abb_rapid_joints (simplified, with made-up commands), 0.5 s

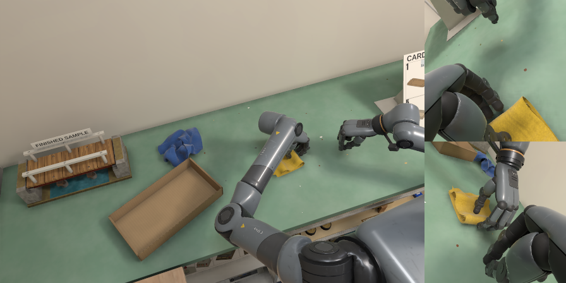R joints 1 64 -15 138 58 -54 6, 471 -171 84, 12 12 -99, 70 69 17, 0, tips 15 41 123, 24 50 125, 6 45 63, -14 43 56. L joints 49 29 -48 92 75 -71 -33, 552 -39 23, 0 2 -100, -1 100 2, 28, tips 17 -24 123, 26 -69 125, 6 -69 125, -15 -70 121. Torso joints 655. Camera -50 464 1027, 60 -19 -77, -38 -92 -7
T_ROB_R: MoveAbsJ [0.7,64.0,-15.1,138.5,57.7,-53.7,6.1], v10, fine, tool0;
T_ROB_R: g_MoveTo 0.0;
T_ROB_R: Set_thumb [15.5,41.0,122.9];
T_ROB_R: Set_index [23.7,49.8,124.5];
T_ROB_R: Set_middle [5.6,45.0,63.2];
T_ROB_R: Set_ring [-13.5,42.6,56.2];
T_ROB_L: MoveAbsJ [48.9,28.5,-48.0,92.2,74.6,-70.8,-32.9], v10, fine, tool0;
T_ROB_L: g_MoveTo 28.5;
T_ROB_L: Set_thumb [17.0,-24.3,123.4];
T_ROB_L: Set_index [25.6,-69.3,124.6];
T_ROB_L: Set_middle [5.6,-69.3,124.7];
T_ROB_L: Set_ring [-14.6,-69.5,120.8];
Set_torso [655.2];

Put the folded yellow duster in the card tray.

T_ROB_R: MoveAbsJ [0.6,64.1,-15.1,138.5,57.8,-53.7,6.1], v10, fine, tool0;
T_ROB_R: Set_thumb [17.4,47.4,120.9];
T_ROB_R: Set_index [22.9,41.8,121.3];
T_ROB_R: Set_middle [5.6,45.0,63.1];
T_ROB_R: Set_ring [-13.4,42.4,56.4];
T_ROB_L: MoveAbsJ [48.5,28.2,-48.3,91.5,74.3,-70.2,-33.5], v20, fine, tool0;
T_ROB_L: g_MoveTo 28.4;
T_ROB_L: Set_thumb [17.0,-24.0,123.5];
T_ROB_L: Set_index [25.5,-69.3,124.5];
T_ROB_L: Set_ring [-14.9,-69.5,120.8];
